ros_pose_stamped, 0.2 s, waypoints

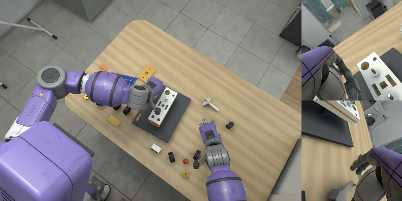R 579 -240 74, 28 -22 -93, 63 78 0, 85, tips 15 -3 125, 23 97 125, 6 97 125, -10 40 66. L 584 44 118, 1 2 -100, -100 -8 -1, 10, tips 17 -29 107, 18 -63 108, 7 -45 63, -10 -42 56. Base. Camera 271 -150 1058, 28 19 -94, 58 -82 0
right_pose: {position: {x: 0.5786, y: -0.2404, z: 0.0739}, orientation: {x: 0.327, y: 0.927, z: -0.061, w: 0.170}}
right_gripper: {position: 0.0849}
right_thumb: {thumb_x: 0.0153, thumb_y: -0.0030, thumb_z: 0.1245}
right_index: {index_x: 0.0234, index_y: 0.0970, index_z: 0.1253}
right_middle: {middle_x: 0.0061, middle_y: 0.0968, middle_z: 0.1252}
right_ring: {ring_x: -0.0101, ring_y: 0.0404, ring_z: 0.0655}
left_pose: {position: {x: 0.5843, y: 0.0442, z: 0.1183}, orientation: {x: -0.736, y: 0.677, z: 0.003, w: 0.008}}
left_gripper: {position: 0.0102}
left_thumb: {thumb_x: 0.0172, thumb_y: -0.0286, thumb_z: 0.1072}
left_index: {index_x: 0.0176, index_y: -0.0631, index_z: 0.1083}
left_middle: {middle_x: 0.0067, middle_y: -0.0447, middle_z: 0.0632}
left_ring: {ring_x: -0.0099, ring_y: -0.0422, ring_z: 0.0563}
base: {forward: 0.0000, left: 0.0000, turn_left: 0.000}

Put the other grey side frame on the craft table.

right_pose: {position: {x: 0.5785, y: -0.2352, z: 0.0879}, orientation: {x: 0.306, y: 0.936, z: -0.060, w: 0.164}}
right_gripper: {position: 0.0811}
right_thumb: {thumb_x: 0.0152, thumb_y: -0.0012, thumb_z: 0.1244}
right_index: {index_x: 0.0233, index_y: 0.0966, index_z: 0.1252}
right_middle: {middle_x: 0.0061, middle_y: 0.0950, middle_z: 0.1250}
right_ring: {ring_x: -0.0101, ring_y: 0.0401, ring_z: 0.0650}
left_pose: {position: {x: 0.6255, y: 0.0609, z: 0.1223}, orientation: {x: -0.714, y: 0.699, z: 0.015, w: 0.027}}
left_gripper: {position: 0.0000}
left_thumb: {thumb_x: 0.0172, thumb_y: -0.0336, thumb_z: 0.1042}
left_index: {index_x: 0.0187, index_y: -0.0564, index_z: 0.1055}
left_middle: {middle_x: 0.0067, middle_y: -0.0447, middle_z: 0.0631}
left_ring: {ring_x: -0.0099, ring_y: -0.0422, ring_z: 0.0562}
